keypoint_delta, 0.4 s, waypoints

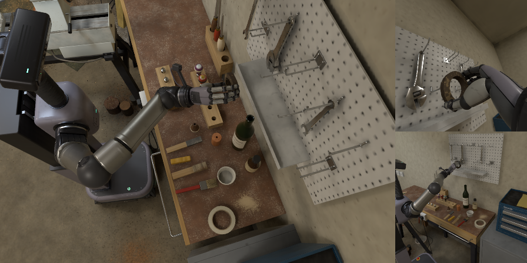R 91 704 403, 95 4 30, 23 -74 -63, 63, tips 12 2 105, 18 78 105, 3 78 105, -11 74 102. Camera 1255, 0 94 35, 100 0 0

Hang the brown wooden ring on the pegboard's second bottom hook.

R508487497507479491496501507t501520499i499485500m500495500r500499500
